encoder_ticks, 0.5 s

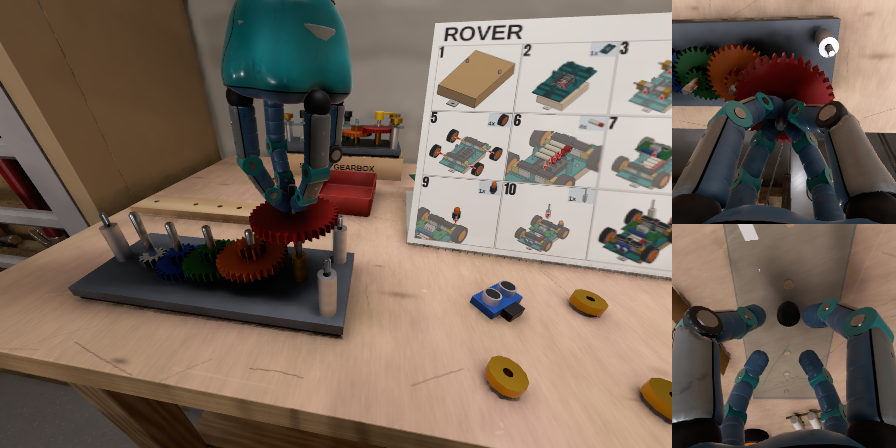R joints 51 90 -64 49 106 -79 52, 380 -740 69, 0 0 -100, 16 -99 0, 40, tips 0 -27 123, 27 0 123, 0 26 124, -27 0 124. L joints 89 24 -71 105 -92 96 36, 360 10 115, 3 6 -100, 48 -88 -4, 2, tips 0 7 123, 9 0 124, 0 -8 124, -7 0 122. Torso joints 405. Base. Head -5 31. Camera 167 -8 200, 85 -8 -52, -9 -100 0
2624,3068,1315,2611,3256,1144,2638,40,0,-27,123,27,0,123,0,26,124,-27,0,124,3066,2326,1242,3241,1006,3137,2463,2,0,7,123,9,0,124,0,-8,124,-7,0,122,405,0,0,2048,1990,2401

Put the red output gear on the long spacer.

2624,3068,1315,2610,3256,1144,2638,40,0,-27,123,27,0,123,0,26,124,-27,0,124,3062,2327,1238,3243,1002,3133,2463,0,2,-7,114,-18,-2,104,5,17,106,9,-2,112,405,0,0,2048,1992,2401
